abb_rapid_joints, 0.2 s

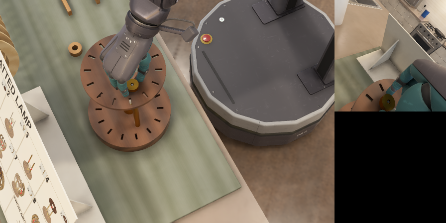R joints -26 108 152 -2 -72 7, 680 327 1169, -4 3 -100, 94 34 -3, 11, tips 15 26 121, 16 70 123, 6 35 81, -8 30 74, -17 32 65. Torso joints 680. Base. Camera 835 809 2163, -17 -37 -91, -90 44 -1
MoveAbsJ [-26.4,107.6,152.2,-2.0,-72.1,7.1], vmax, fine, tool0;
g_MoveTo 11.2;
Set_thumb [14.8,26.3,121.4];
Set_index [16.3,70.1,123.1];
Set_middle [6.3,34.8,81.1];
Set_ring [-7.6,30.4,74.5];
Set_little [-17.4,31.8,64.9];
Set_torso [680.2];
Set_base [0.0,0.0,0.0];

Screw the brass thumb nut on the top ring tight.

g_MoveTo 4.2;
Set_thumb [-1.2,32.3,122.4];
Set_index [31.2,64.1,123.1];
Set_middle [6.9,34.8,81.3];
Set_ring [-7.6,30.5,74.5];
Set_little [-17.3,31.8,64.2];
